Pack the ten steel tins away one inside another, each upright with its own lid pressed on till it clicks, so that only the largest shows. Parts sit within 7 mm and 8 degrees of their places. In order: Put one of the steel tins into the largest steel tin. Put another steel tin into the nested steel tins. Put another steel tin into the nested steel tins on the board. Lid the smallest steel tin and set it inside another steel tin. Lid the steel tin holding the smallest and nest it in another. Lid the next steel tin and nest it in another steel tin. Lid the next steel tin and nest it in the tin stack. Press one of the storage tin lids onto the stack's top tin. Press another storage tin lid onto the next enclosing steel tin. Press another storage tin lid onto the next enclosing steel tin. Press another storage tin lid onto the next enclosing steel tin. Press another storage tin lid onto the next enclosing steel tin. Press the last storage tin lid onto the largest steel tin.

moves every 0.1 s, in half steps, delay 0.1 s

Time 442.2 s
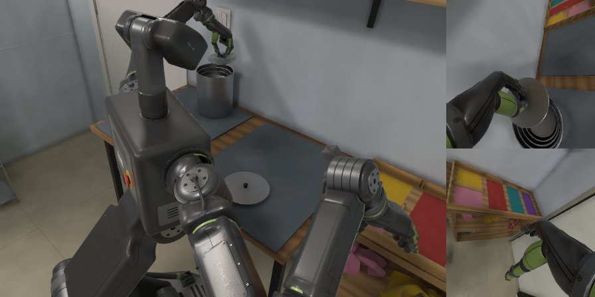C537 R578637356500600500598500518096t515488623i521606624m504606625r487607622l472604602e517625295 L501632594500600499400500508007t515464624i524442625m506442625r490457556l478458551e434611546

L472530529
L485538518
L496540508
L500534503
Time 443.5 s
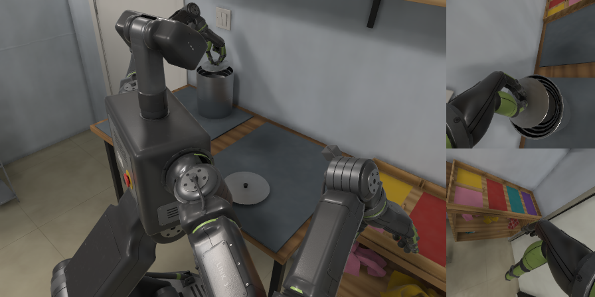C537 R578638356500600500598500518096t515488623i521606624m504606625r487607622l472604602e517625295 L496643601500600500400500508007t515464624i523442625m506442625r490457556l478458551e434614546

L502498496
hold
hold
L498504497500502503500
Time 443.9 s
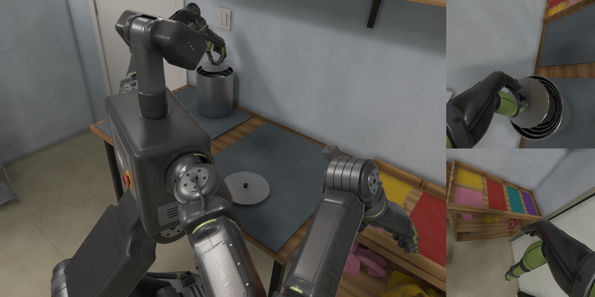C537 R578638356500600500598500518096t515488623i521606624m504606625r487607622l472604602e517625295 L496643601500600500400500508007t515464624i523442625m506442625r490457556l478458551e433614546

L497512495497502507500
L497524492497500510500
L497532492499498508500
L498534497
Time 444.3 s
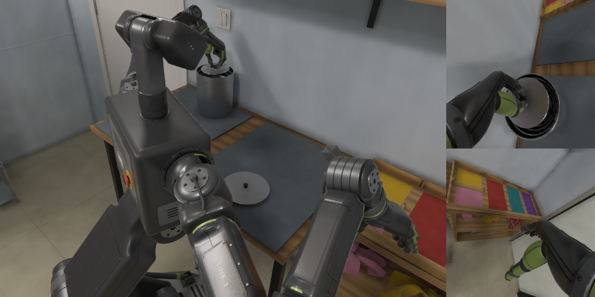C537 R578638356500600500598500518096t515488623i521606624m504606625r487607622l472604602e517625295 L495648599494600498400494508007t515464624i523442625m506442625r490457556l478458551e433615546

L498532501
L497526500
L499518498
L499512498
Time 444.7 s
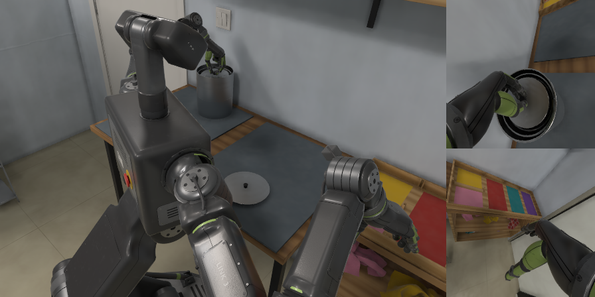C537 R578638356500600500598500518096t515488623i521606624m504606625r487607622l472604602e517625295 L495654599494600498400494508007t515464624i523442625m506442625r490457556l478458551e432617546

L499510498
L499510498
L499512498
L500512497
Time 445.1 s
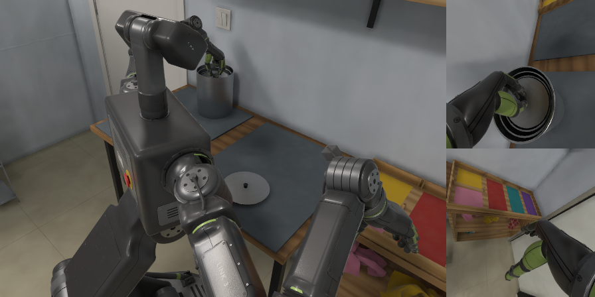C537 R578638356500600500598500518096t515488623i521606624m504606625r487607622l472604602e517625295 L495657599494600498400494508007t515464624i523442625m506442625r490457556l478458551e431618546

L500510497
L500508497
L499508498
hold
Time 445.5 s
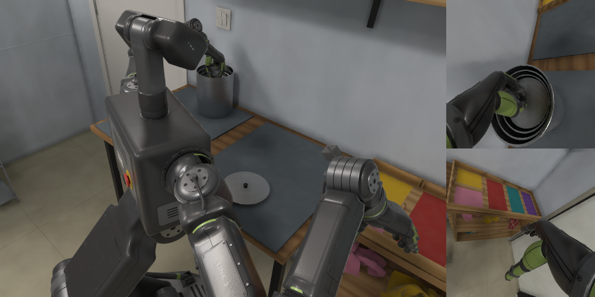C537 R578638356500600500598500518096t515488623i521606624m504606625r487607622l472604602e517625295 L495660599494600498400494508007t515464624i523442625m506441625r490457556l478458551e431619546

L499500498
hold
L500500500
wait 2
L499508498
L499514498
